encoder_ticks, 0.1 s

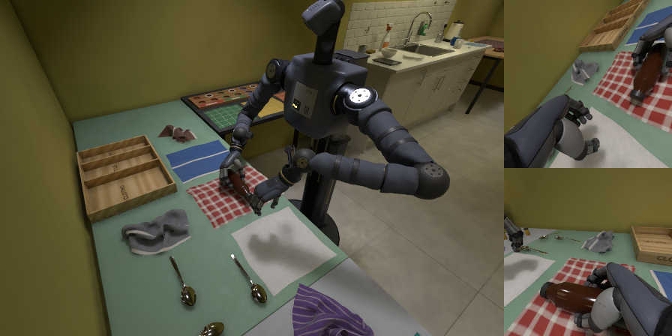R joints 13 33 -46 122 17 -50 70, 441 -6 45, 4 65 -76, 100 3 8, 47, tips 14 10 124, 21 73 125, 4 73 126, -13 70 122, -28 88 110. L joints 59 71 -72 129 52 -57 40, 452 221 113, 0 -1 -100, -91 42 0, 36, tips 15 -22 124, 21 -72 126, 4 -72 125, -12 -72 122, -28 -75 109. Torso joints 689. Base. Camera 820 684 732, -44 -66 -61, -84 54 2
2197,2420,1527,3436,2238,1473,2845,47,14,10,124,21,73,125,4,73,126,-13,70,122,-28,88,110,2715,2853,1227,3520,2643,1405,2502,36,15,-22,124,21,-72,126,4,-72,125,-12,-72,122,-28,-75,109,689,0,0,2048

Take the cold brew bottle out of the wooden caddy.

2194,2419,1526,3432,2235,1478,2844,32,14,35,121,21,58,122,4,66,124,-12,66,121,-28,89,109,2714,2854,1227,3521,2643,1404,2502,36,15,-21,125,21,-72,126,4,-72,126,-12,-72,122,-27,-74,110,689,0,0,2048
